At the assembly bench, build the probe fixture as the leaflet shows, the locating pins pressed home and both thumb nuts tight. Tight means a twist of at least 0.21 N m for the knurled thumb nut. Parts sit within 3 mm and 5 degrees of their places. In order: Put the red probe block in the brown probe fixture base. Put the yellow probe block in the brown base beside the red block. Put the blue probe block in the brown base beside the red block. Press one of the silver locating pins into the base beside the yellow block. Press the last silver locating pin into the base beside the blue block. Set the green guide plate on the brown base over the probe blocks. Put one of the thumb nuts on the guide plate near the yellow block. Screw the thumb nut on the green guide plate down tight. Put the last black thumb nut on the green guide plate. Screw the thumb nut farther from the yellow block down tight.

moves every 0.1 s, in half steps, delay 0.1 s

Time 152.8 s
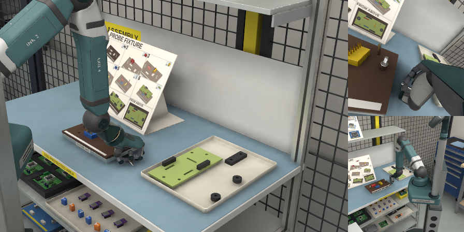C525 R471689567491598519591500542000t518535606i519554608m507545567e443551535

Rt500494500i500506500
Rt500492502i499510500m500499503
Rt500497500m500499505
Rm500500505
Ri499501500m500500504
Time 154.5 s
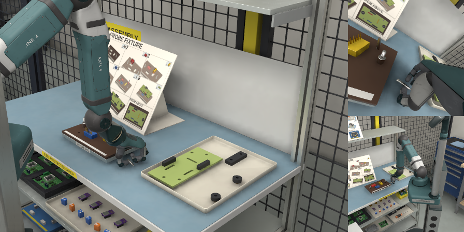C525 R473689563494599511587500549009t518530606i518564608m507544574e444550533

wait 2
R502500500
R502504500
R500506500
R500506500
R500506500
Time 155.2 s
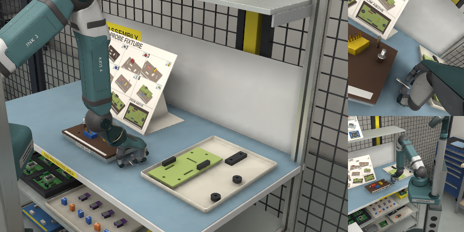C525 R473689563494599511587500549009t518530606i518564608m507544574e444550533

R500500500
hold
hold
hold
hold
hold
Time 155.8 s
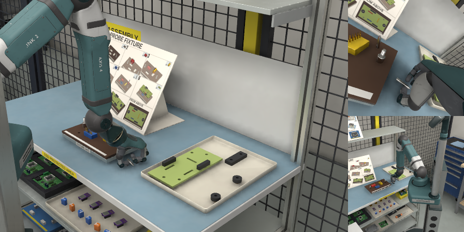C525 R473689563494599511587500549009t518530606i518564608m507544574e444550533

Rt500501500i500498500
Rt500505500i501495500
Ri501495500
Ri501495500
Ri500495500
Rt500501500i500495500
Rt500497500i500495500
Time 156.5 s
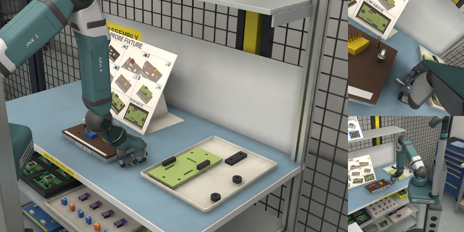C525 R473689563494599511587500549000t518535606i518557608m507544574e444550533

R500502500i501495500
Rt500500499i500499499
Rt501505498i501498498m500500497
hold
Ri500498499m500500497
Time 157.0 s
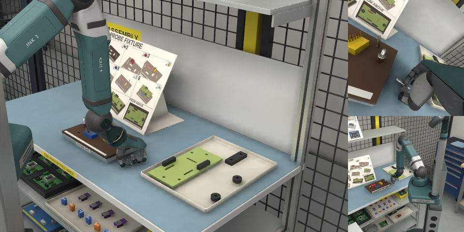C525 R473690563494599511587500549000t518535605i519553607m507544573e444550533

R500502500t500503500i500497499m500500497
Rm500500497
R500504500m500500497
Rm500500497
R500502500
